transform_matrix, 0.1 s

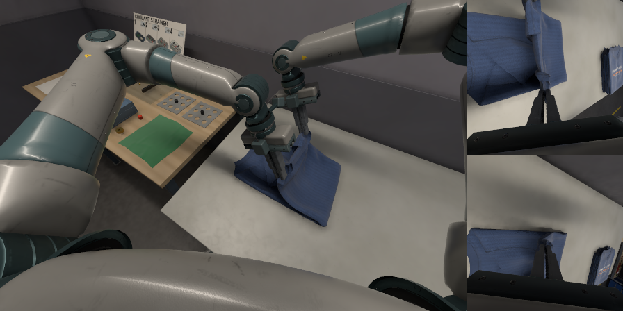R 579 -191 145, -22 -46 -86, -36 -78 51, 4. L 379 -99 145, -21 -46 -87, -36 -78 50, 6. Base. Camera 129 10 566, 58 8 -81, 14 -99 0
right matrix: 0.906 -0.364 -0.215 0.579 -0.423 -0.783 -0.457 -0.191 -0.002 0.505 -0.863 0.145; gripper: 0.004
left matrix: 0.908 -0.363 -0.208 0.379 -0.419 -0.785 -0.456 -0.099 0.002 0.502 -0.865 0.145; gripper: 0.006
base: 0.000 0.000 0.000

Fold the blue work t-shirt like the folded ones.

right matrix: 0.910 -0.347 -0.227 0.591 -0.415 -0.757 -0.506 -0.164 0.004 0.554 -0.832 0.121; gripper: 0.000
left matrix: 0.908 -0.348 -0.233 0.391 -0.419 -0.755 -0.504 -0.072 -0.001 0.556 -0.831 0.121; gripper: 0.004
